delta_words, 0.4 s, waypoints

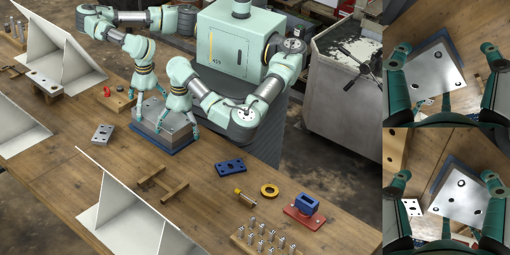R -157 1161 1562, 0 100 0, 73 0 -69, 142, tips 0 -79 146, 68 40 147, -68 39 147. L -32 1164 1446, 1 100 0, 73 0 -68, 142, tips 0 78 147, 68 -39 147, -69 -40 147. Camera 1243, 0 63 78, 100 -1 0

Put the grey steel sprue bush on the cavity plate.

R left 8 up 43 away 8 open 1t500501500i501500500m500500500 L right 8 up 45 near 9 close 1t500500500i501500500m500500500
